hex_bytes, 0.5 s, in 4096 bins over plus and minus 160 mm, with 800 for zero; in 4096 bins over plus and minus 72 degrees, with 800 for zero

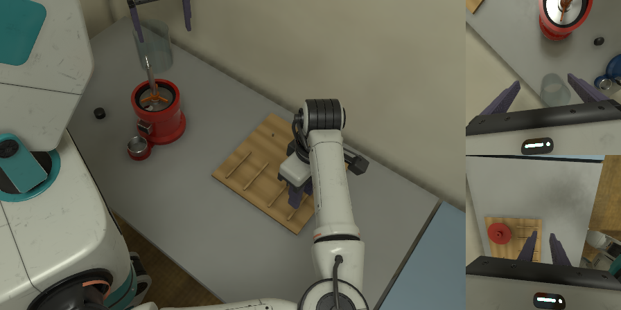R 141 794 431, 0 100 0, -70 0 -71, 34. L -198 811 975, 1 100 0, -94 1 -34, 128. Base. Camera 996, 0 83 56, 100 0 0

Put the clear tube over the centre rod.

800800800800800800BC443798E90D7FE80EA37009800800800
